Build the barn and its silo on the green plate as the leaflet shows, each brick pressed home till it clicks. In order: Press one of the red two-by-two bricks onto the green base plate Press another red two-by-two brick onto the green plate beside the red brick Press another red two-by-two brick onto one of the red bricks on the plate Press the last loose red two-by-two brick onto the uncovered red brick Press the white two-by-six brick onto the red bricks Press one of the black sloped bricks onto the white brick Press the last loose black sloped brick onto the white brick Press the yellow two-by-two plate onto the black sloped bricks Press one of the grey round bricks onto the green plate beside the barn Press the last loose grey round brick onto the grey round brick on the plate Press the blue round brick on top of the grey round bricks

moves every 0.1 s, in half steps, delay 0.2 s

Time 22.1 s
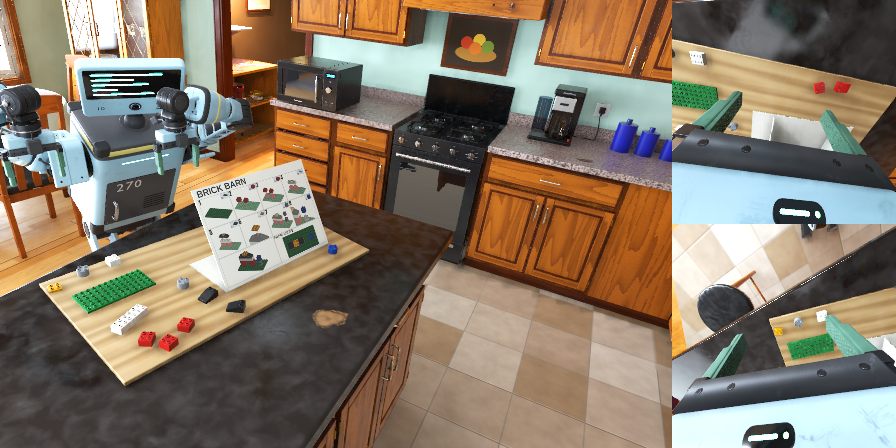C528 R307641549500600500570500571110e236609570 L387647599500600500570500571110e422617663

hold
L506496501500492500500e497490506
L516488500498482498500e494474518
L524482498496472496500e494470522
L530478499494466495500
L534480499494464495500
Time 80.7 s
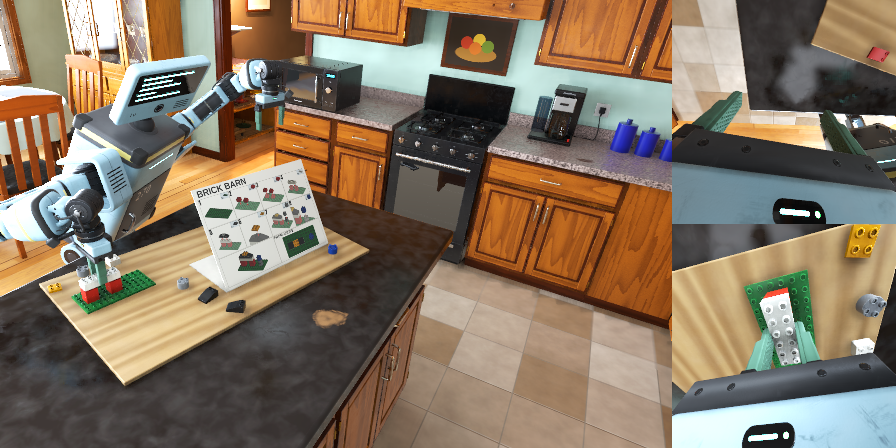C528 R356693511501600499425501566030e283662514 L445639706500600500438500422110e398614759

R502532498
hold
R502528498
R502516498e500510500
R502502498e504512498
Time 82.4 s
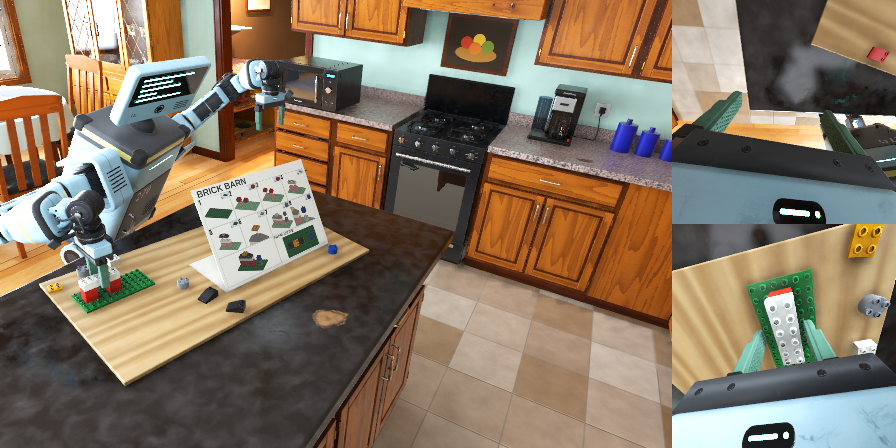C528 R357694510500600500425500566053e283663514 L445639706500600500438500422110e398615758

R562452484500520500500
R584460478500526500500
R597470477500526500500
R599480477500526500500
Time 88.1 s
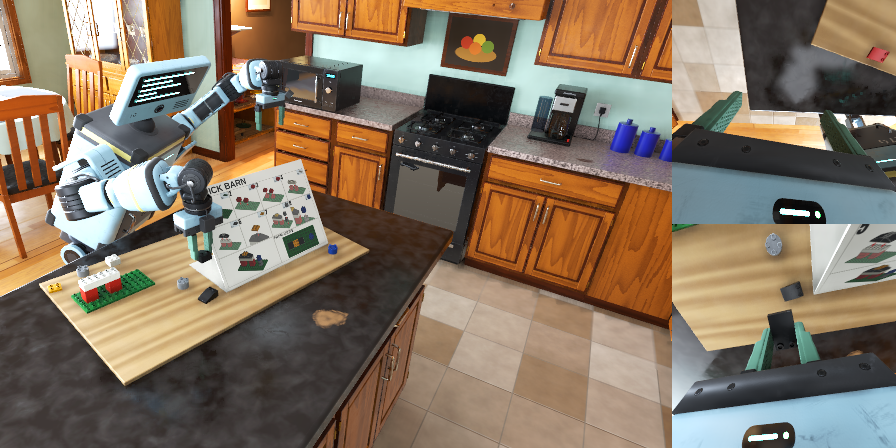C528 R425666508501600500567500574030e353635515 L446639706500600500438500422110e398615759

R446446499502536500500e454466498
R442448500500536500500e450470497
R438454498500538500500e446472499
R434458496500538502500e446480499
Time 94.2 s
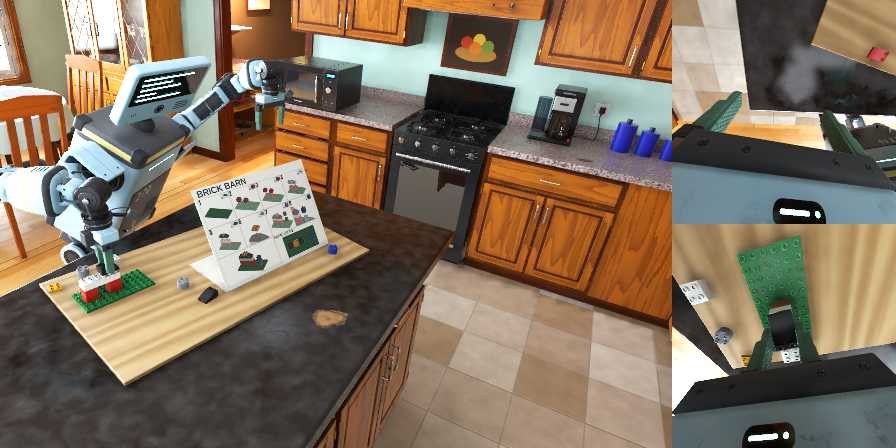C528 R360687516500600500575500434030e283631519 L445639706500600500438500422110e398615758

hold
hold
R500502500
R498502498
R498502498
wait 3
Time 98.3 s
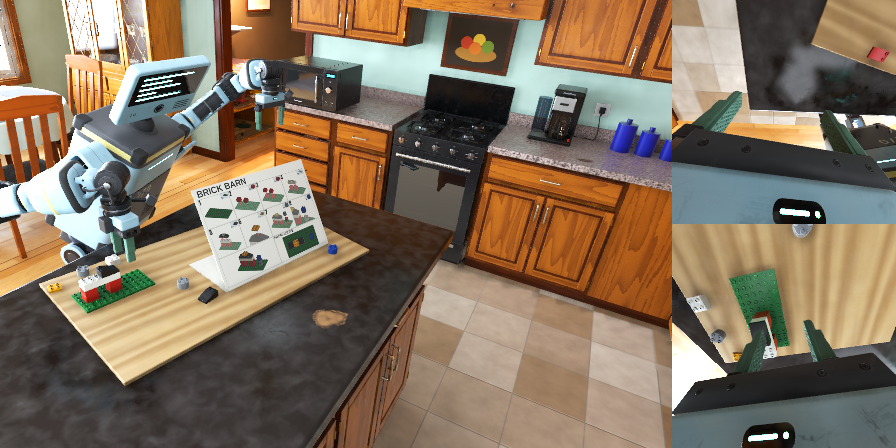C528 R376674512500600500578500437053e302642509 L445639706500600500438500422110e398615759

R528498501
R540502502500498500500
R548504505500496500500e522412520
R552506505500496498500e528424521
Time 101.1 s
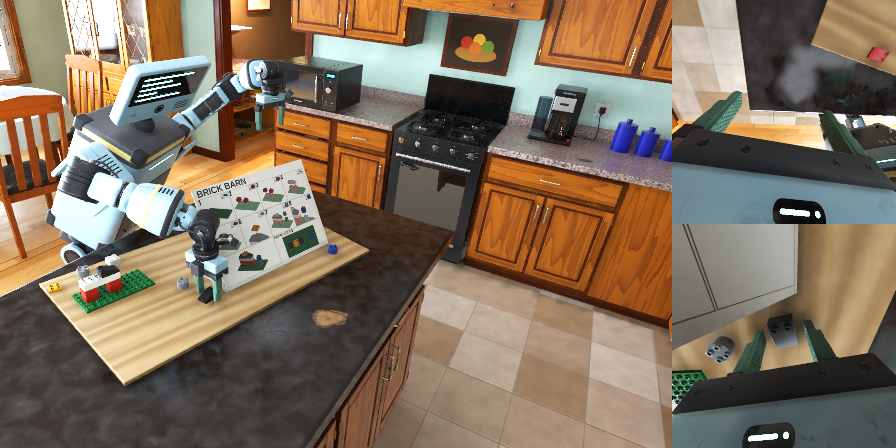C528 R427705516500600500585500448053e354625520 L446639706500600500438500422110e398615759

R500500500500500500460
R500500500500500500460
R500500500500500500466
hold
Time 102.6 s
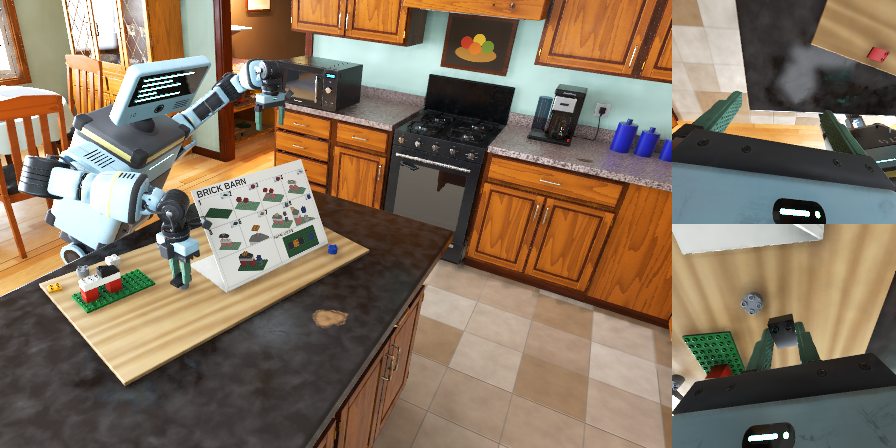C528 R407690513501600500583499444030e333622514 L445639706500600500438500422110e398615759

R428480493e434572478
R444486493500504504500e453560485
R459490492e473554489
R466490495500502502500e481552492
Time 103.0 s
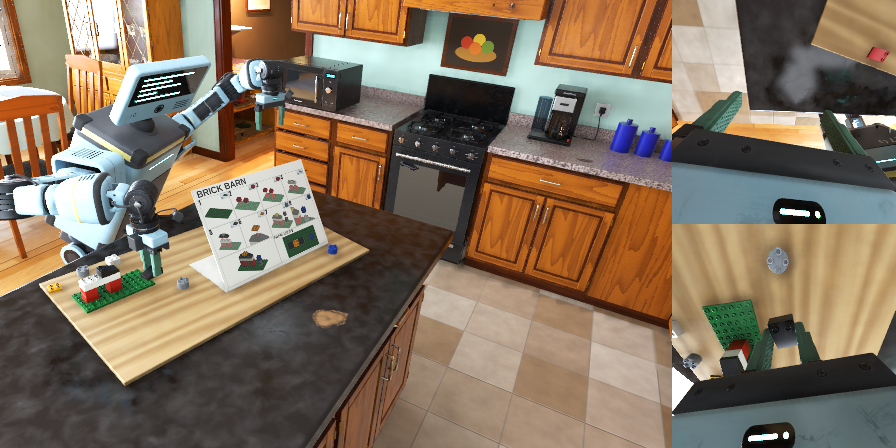C528 R390685512502600500581499441030e314635508 L445639706500600500438500422110e398615759

R470490497e476520500
R468490495500502502500e469484507
R463488492e460460514
R442486493500504500500e437440528
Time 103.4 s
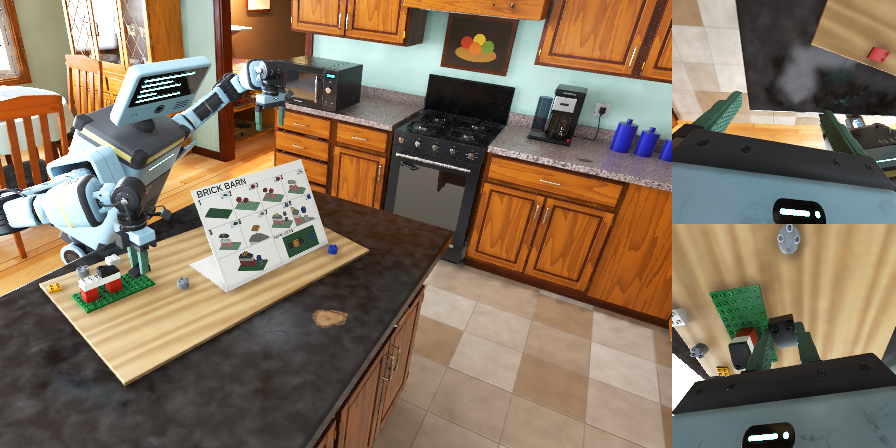C528 R383683511500600500580499440030e309645507 L446639706499600500438500422110e398615758

R419478488500506500500e413428544
R403476487502506500500
R397484488502506500500
R413504490500506500500
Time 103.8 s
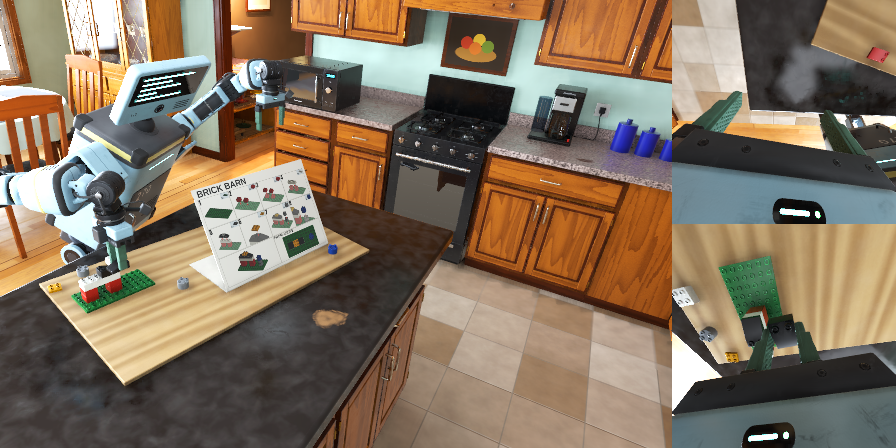C528 R369679509500600499578499437030e295633513 L446639706500600500438500422110e398615759

R443526491
R471530493500502502500
hold
hold
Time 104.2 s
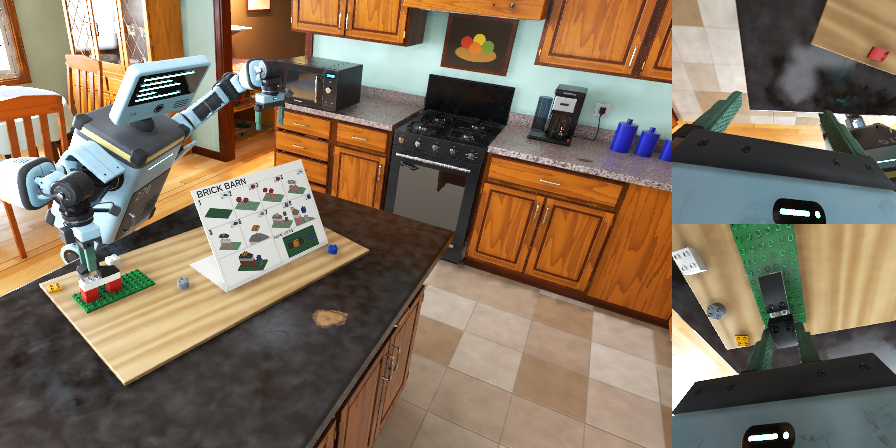C528 R353681507501600500576499434030e278626524 L445639706500600500438500422110e398615759

hold
hold
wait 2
R502510504
R501520506
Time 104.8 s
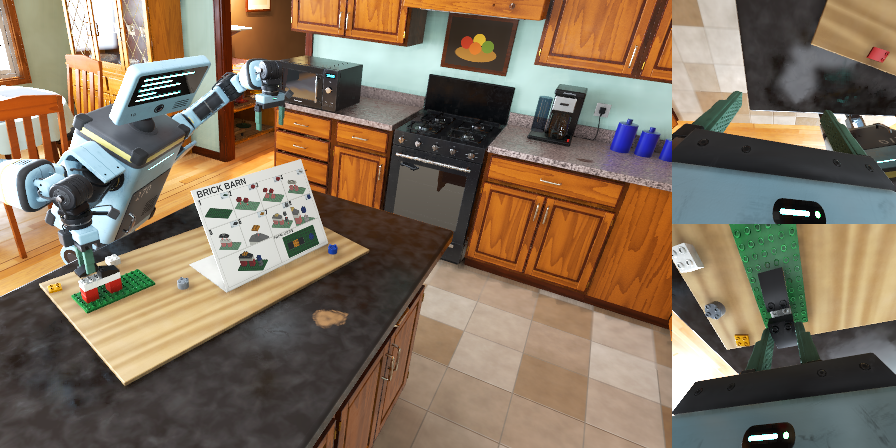C528 R352682506500600500575500434030e277626525 L445639706500600500438500422110e398615759

R502524504
R502520502
R502512504
R502506504
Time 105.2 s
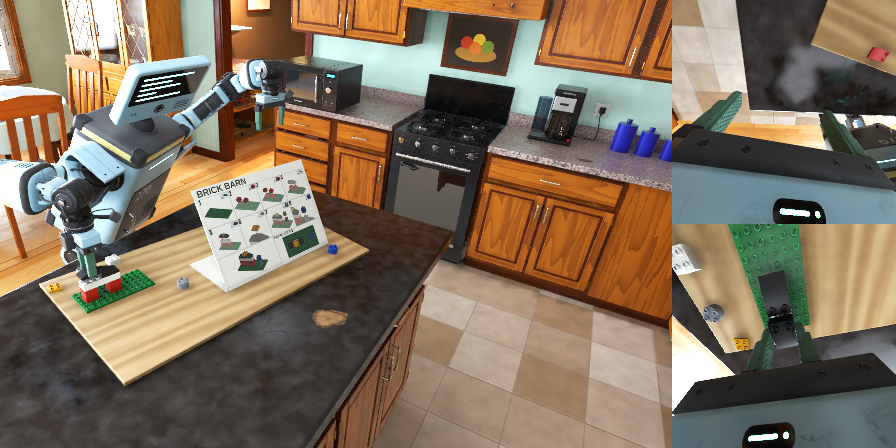C528 R352686507500600500575500434030e277626524 L445639706500600500438500422110e398615759

R502502502
hold
hold
hold
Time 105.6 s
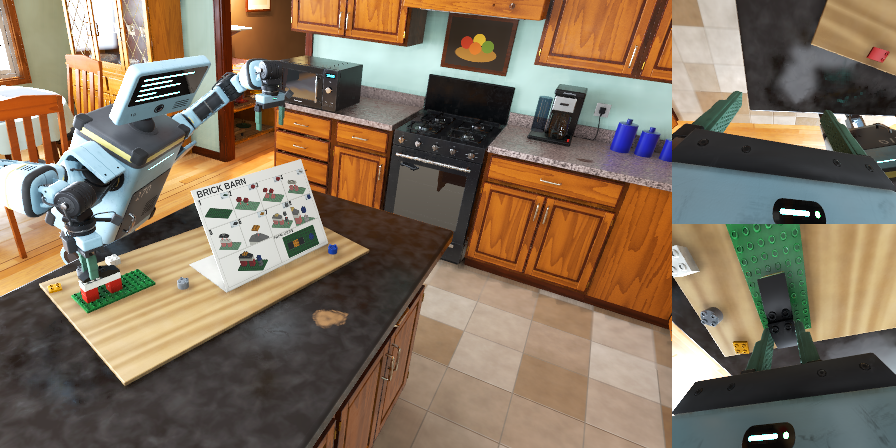C528 R353687508500600500575500434030e278626524 L445639706500600500438500422110e398615759

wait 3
R500506500
R500514502
R500518502
R500522502
R500524502e503512494
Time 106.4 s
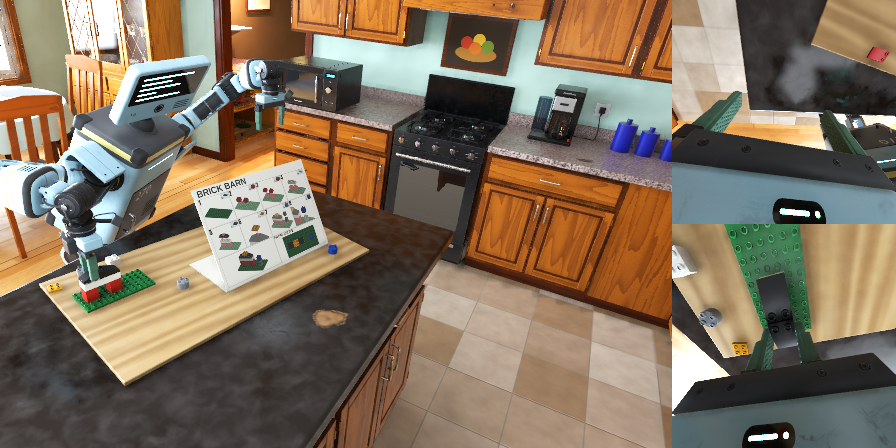C528 R353688508501600499575499434030e278626524 L445639706500600500438500422110e398614759

R502524502
hold
R502522502
R502514502
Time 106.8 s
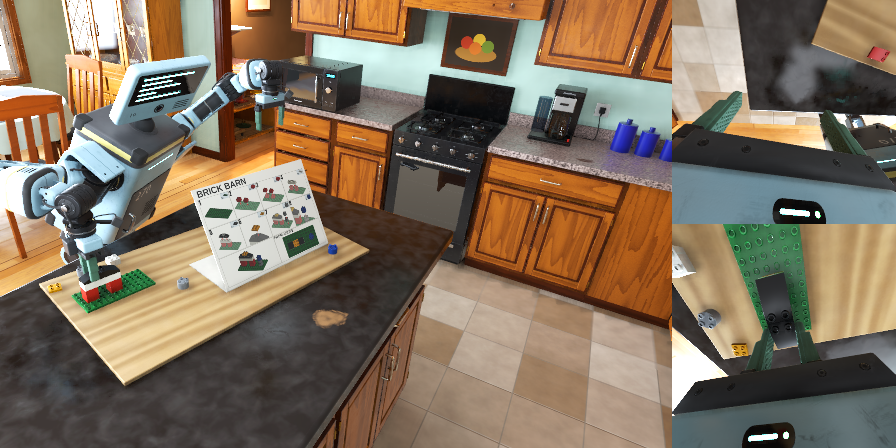C528 R353689508501600499575499434030e277627524 L445639707500600500438500422110e398615759

R502504504
hold
R500502502
hold
hold
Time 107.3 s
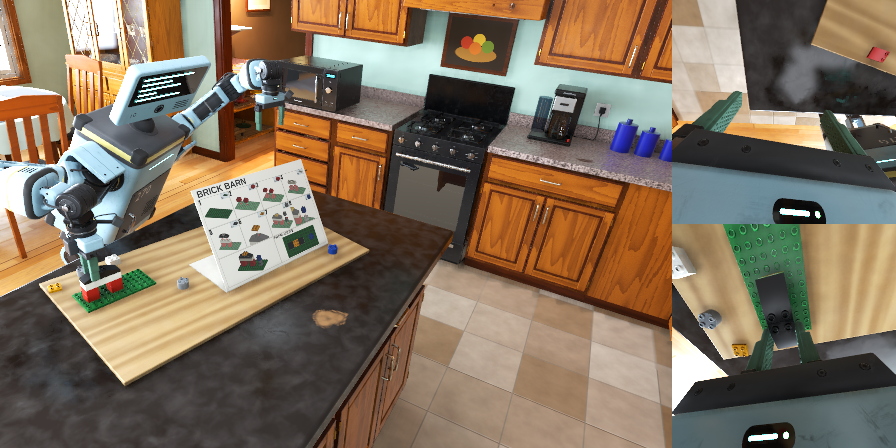C528 R353689508501600499575499434030e277627524 L446639706500600500438500422110e398615758

R500502500502500500523
hold
hold
hold
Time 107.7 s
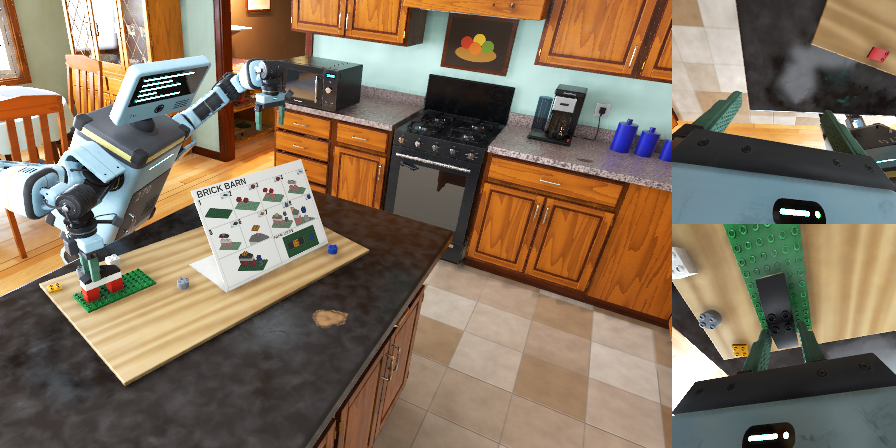C528 R353689508501600500575499434044e278627524 L446639706500600500438500422110e398615759

R500498500
R500480498
R503460492
R508440481
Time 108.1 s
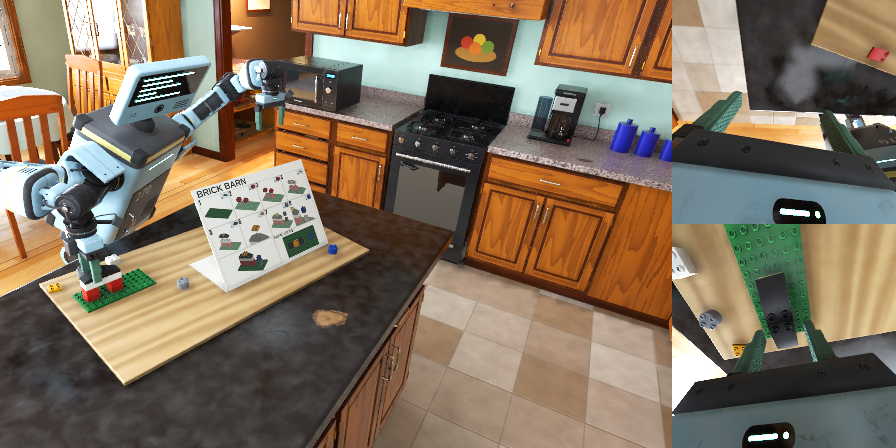C528 R353689508501600500575500434053e278627524 L445639706500600500438500422110e398615759

R511432469
R511444469
R508462475
R503480486
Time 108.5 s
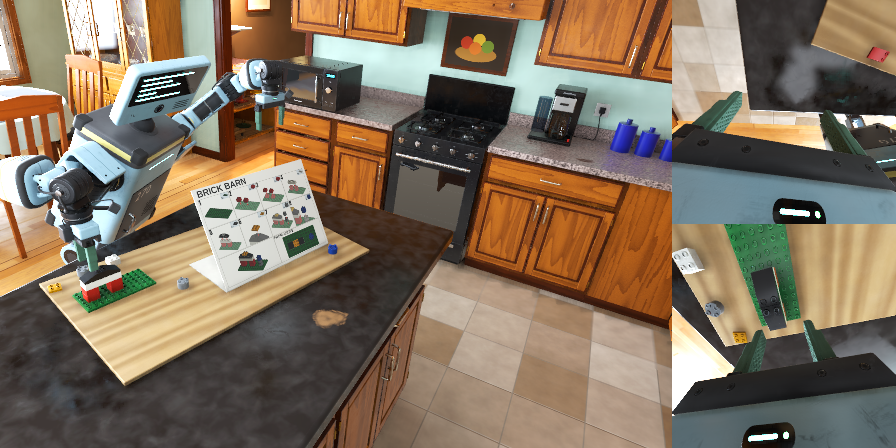C528 R355676503501600500575500434053e279626523 L445639706500600500438500422110e398615759

R500494496
hold
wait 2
B500503498
B501509496
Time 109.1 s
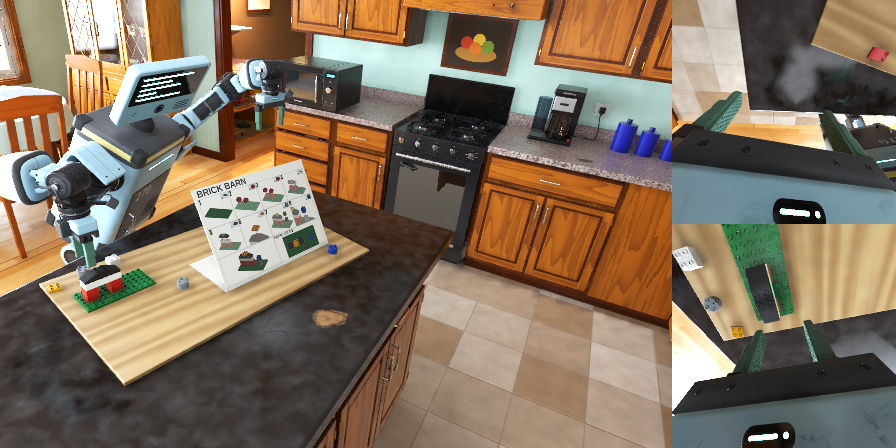C528 R356672501501600500575500434053e282625522 L445639706500600500438500422110e398615759

B502515493
B503520490
B503525488
B503529486
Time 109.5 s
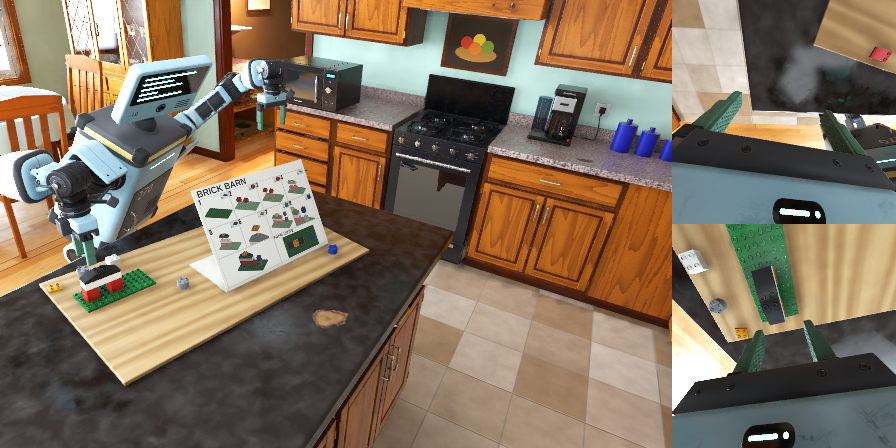C528 R354672504501600500574500433053e281625526 L448639708500600500436500423110e400615761

B504532484
B505534483
B505535483
B504534483
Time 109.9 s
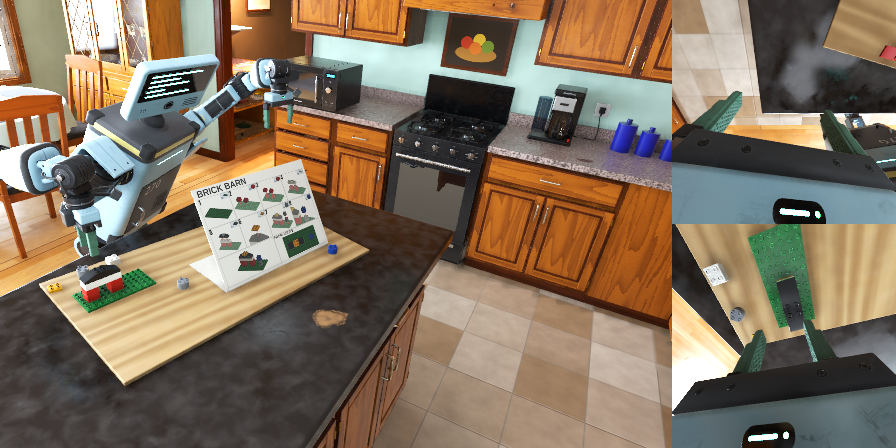C528 R352672515501600500571500430053e279625539 L454639715500600500433500426110e409615769

B504533484
B504531485
B504527486
B503523488
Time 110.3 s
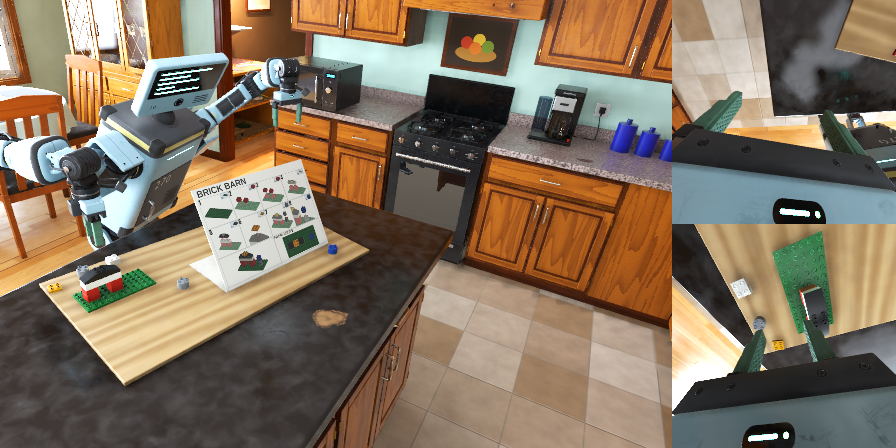C528 R350672528501600500567500426053e278625556 L462639722500600500429500429110e419615779

B502519491
B501513494
B501507496
hold
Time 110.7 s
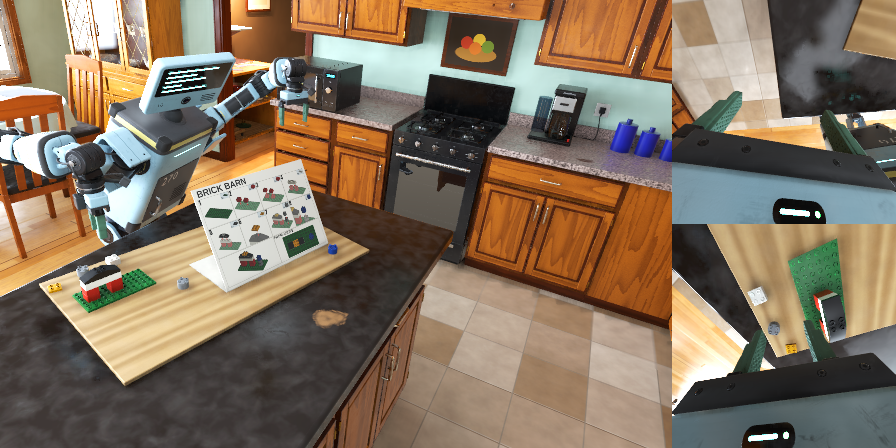C528 R349672537501600500565500424053e278625567 L467639727499600500427500432110e427615785

hold
hold
hold
hold
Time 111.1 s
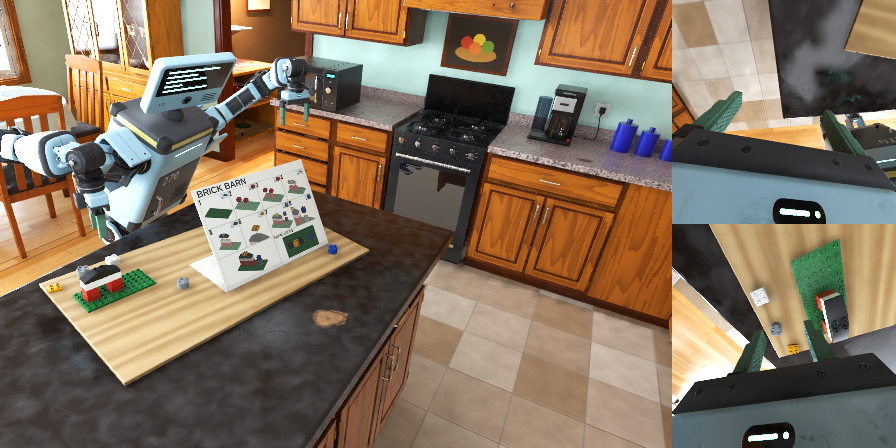C528 R348672537501600500565500424053e278625569 L468639727500600500427500432110e429615786

hold
hold
R483512486500502500500
R466524473
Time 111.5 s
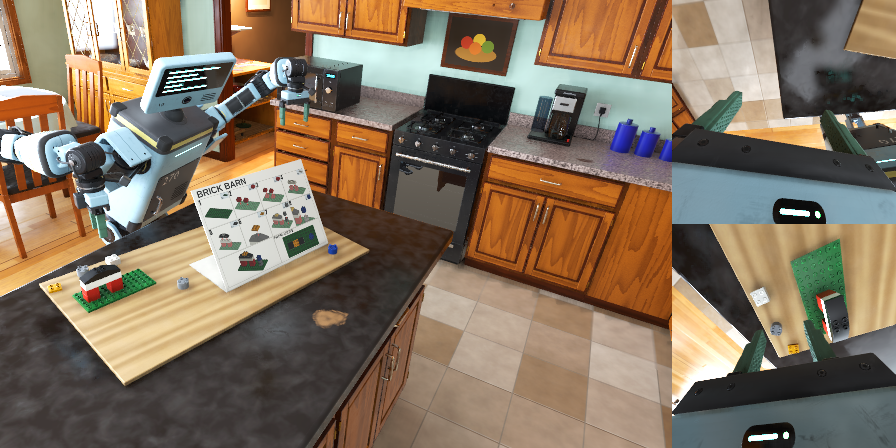C528 R348672537501600500565500424053e278625569 L468639727500600500427500432110e429615786

R451532461500504500500
R442540454500506500500
R437546448500506500500
R435546446500504500500
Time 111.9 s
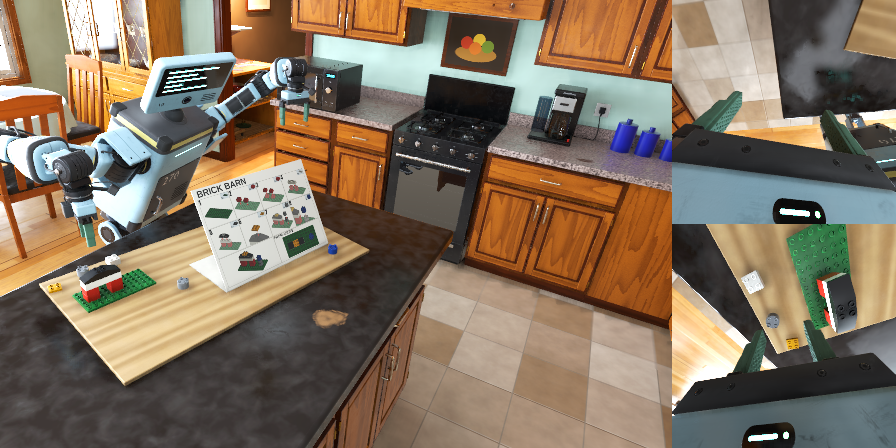C528 R340678531501600500563500422053e275626571 L468639727500600500427500432110e429615786

R439548448498504500500
R444548454498506500500
R459544466
R476536478500502502500
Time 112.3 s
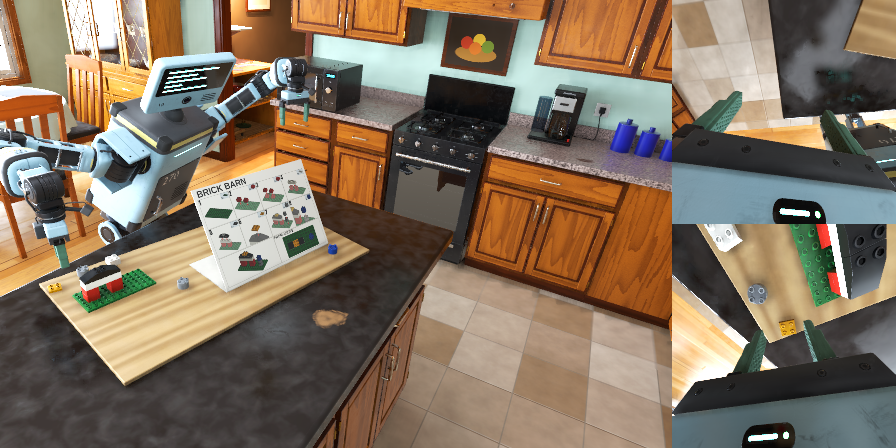C528 R327688519501600500560499420053e272628574 L468639727500600500427500432110e429615786

R489520489
hold
hold
hold
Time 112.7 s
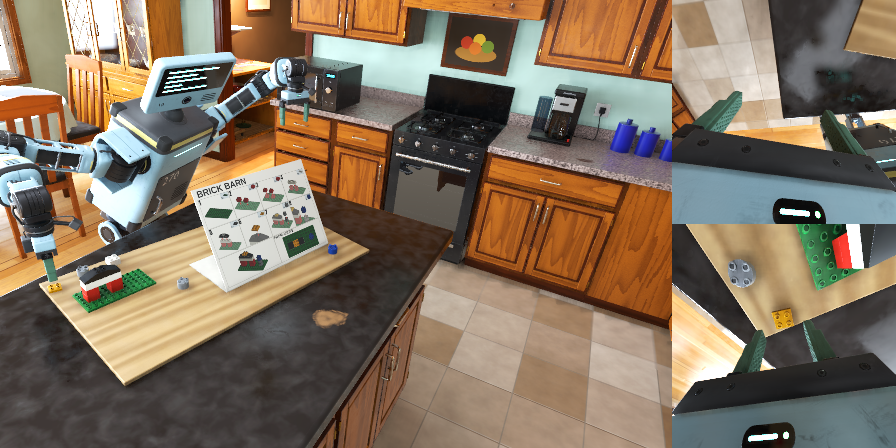C528 R322694515500600500558500419053e272630573 L468639727500600500427500432110e429615786

hold
R502516500
R502532502
R500542502
R500544502e499516494
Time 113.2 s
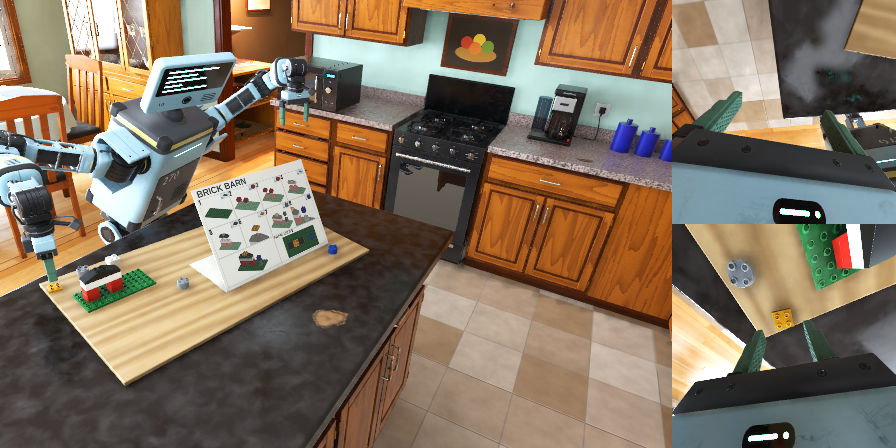C528 R322696515500600500558500419053e272630573 L468639727500600500427500432110e429615786

R500538502
R498528502
R498514500
hold
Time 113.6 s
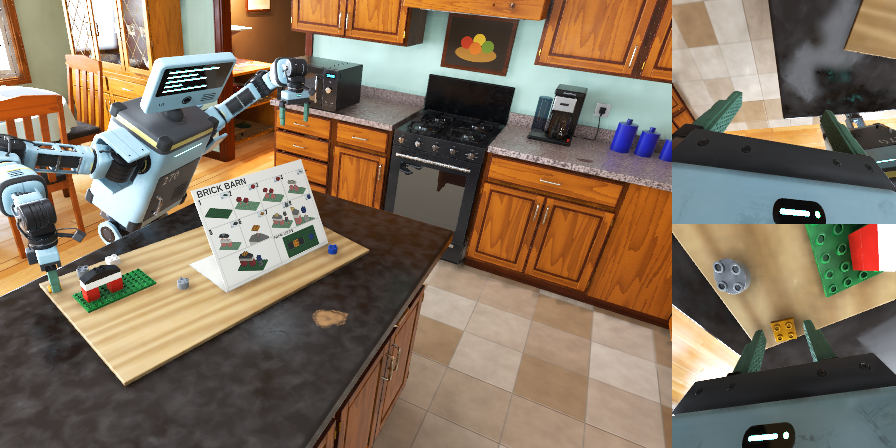C528 R322705516500600500558500419053e272633572 L468639727500600500427500432110e429615786

hold
R500500500500502500460
R500500500500502500460
R500500500500500500460
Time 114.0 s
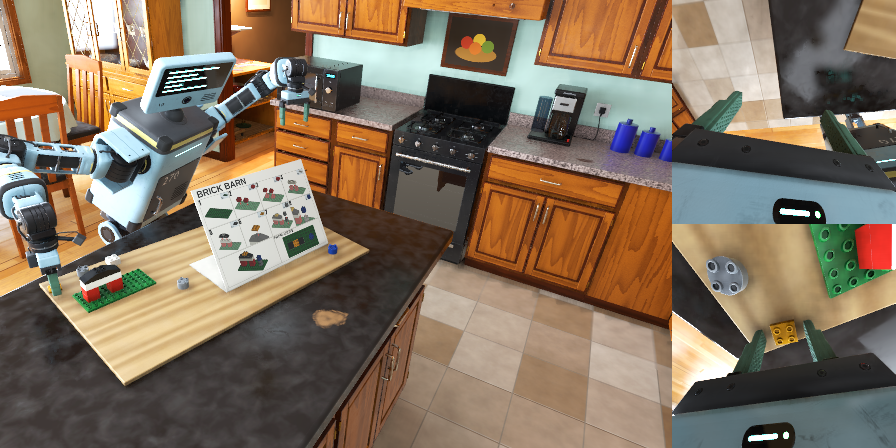C528 R322706516500600500558500419053e272633571 L468639727500600500427500432110e429615786

R500500500500500500466
hold
hold
R500474500500498500500
R502444498500496500500
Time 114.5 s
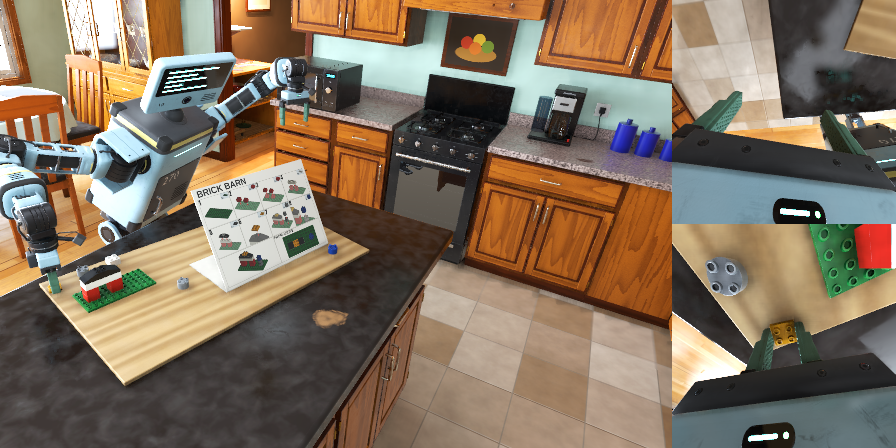C528 R322706516500600500558500418031e272633571 L468639727500600500427500432110e429615786

R504420500500492500500
R512410501500488500500
R534416497500488500500
R559430494500488500500
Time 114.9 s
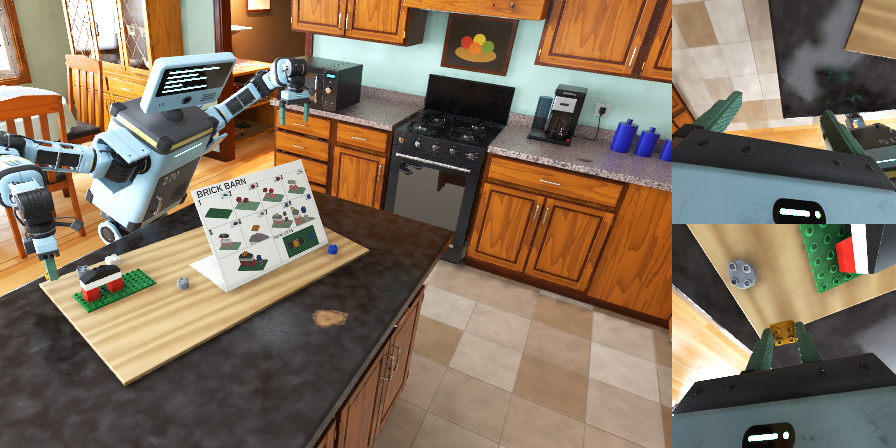C528 R323693516501600500561500421031e271630573 L468639727500600500427500432110e429615786

R583456492500486500500e547514454
R597478491500486500500
R601496490500488500500
R595506491500488500500
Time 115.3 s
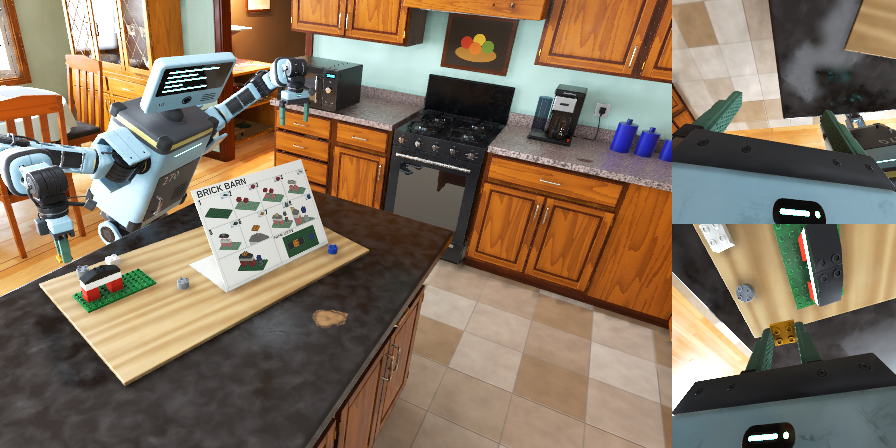C528 R337680514501600500569499428031e278630568 L468639727500600500427500432110e429615786

R575516493500490500500
R549522493500494500500
R524516496
hold
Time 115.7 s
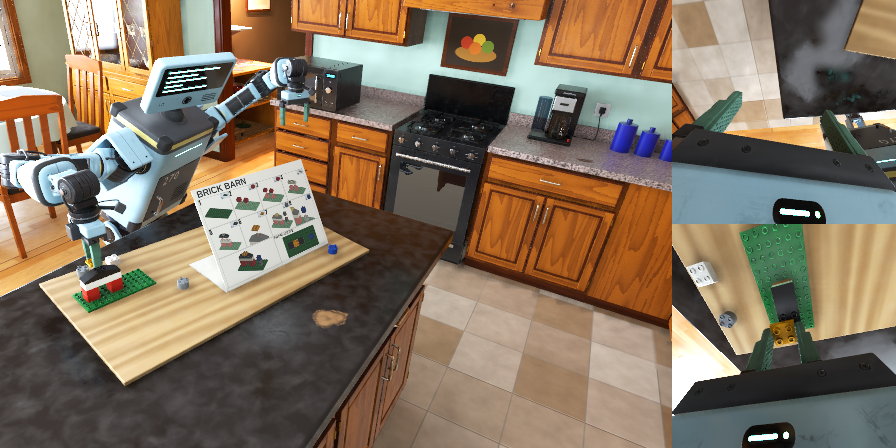C528 R355682513500600500574500433031e291637557 L468639727500600500427500432110e429615786

hold
hold
hold
hold
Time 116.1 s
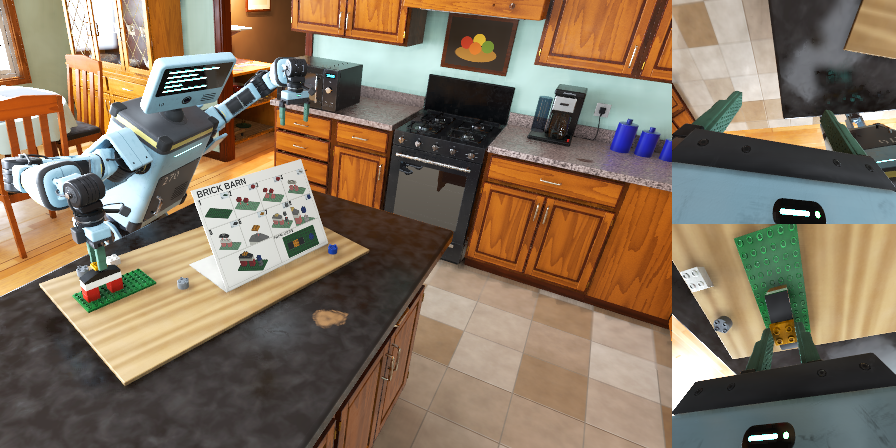C528 R357683512500600500575500434031e293640555 L468639727500600500427500432110e429615786

hold
R500504500500498500500
R500508500
hold
R500502500
hold
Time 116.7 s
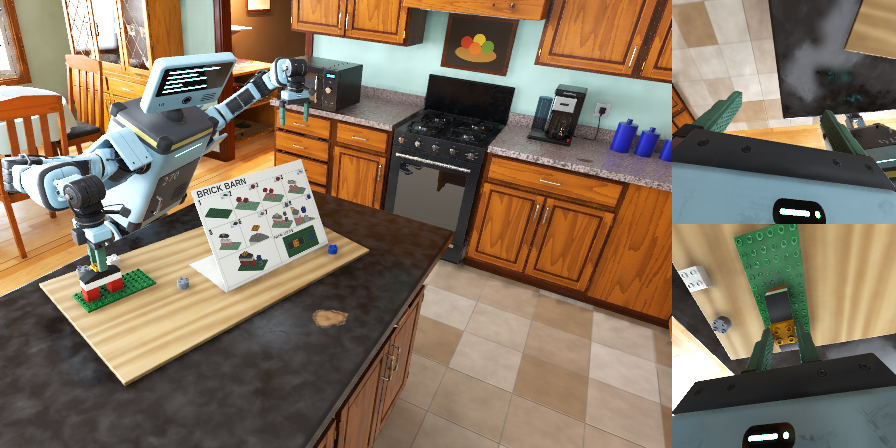C528 R357684512500600500575500434031e293640555 L468639727500600500427500432110e429615786

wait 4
R500508500
R500514500
R502516500
R502520500
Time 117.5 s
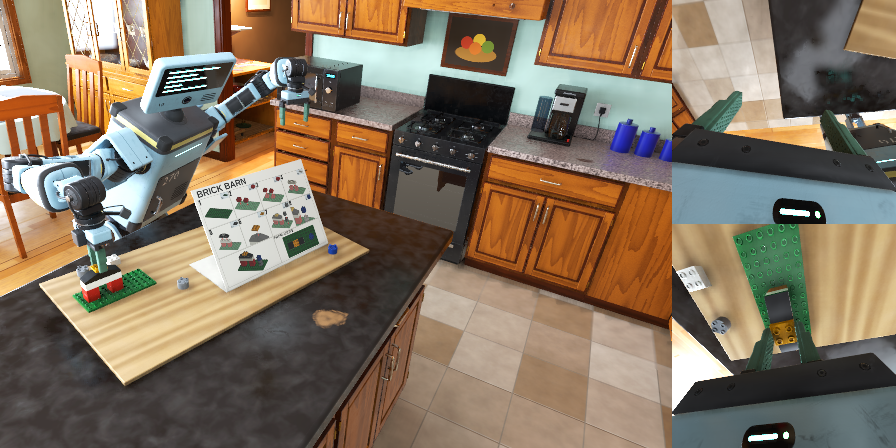C528 R357685512500600500575500434031e293640555 L468639727500600500427500432110e429615786

R500520500
R500520500
hold
hold
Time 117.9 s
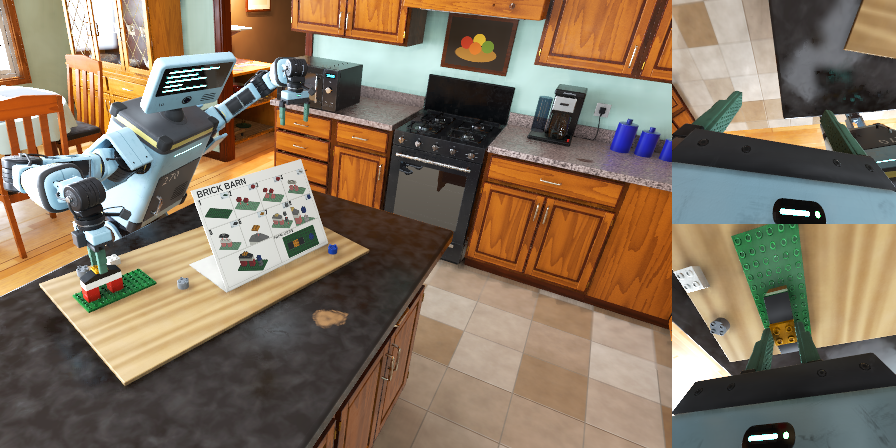C528 R357686512501600500575499434031e293639555 L468639727500600500427500432110e429615786

R500512500
R500508500
R500506500
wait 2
R500506500500498500523
